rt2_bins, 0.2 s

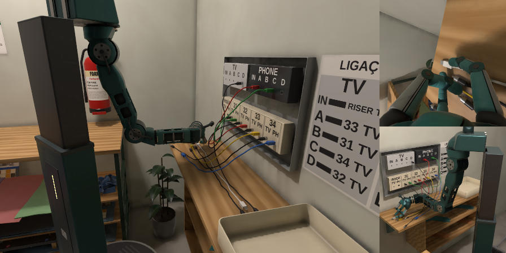R 541 -118 40, 63 37 -68, -59 -35 -73, 34, tips 0 29 106, 20 12 152, -20 12 152. Base. Camera -421 -826 493, 75 60 -30, 63 -78 1

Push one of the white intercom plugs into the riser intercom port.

0 133 131 118 128 128 129 197 128 128 128 128 128 128 128 128 128 128 128 128
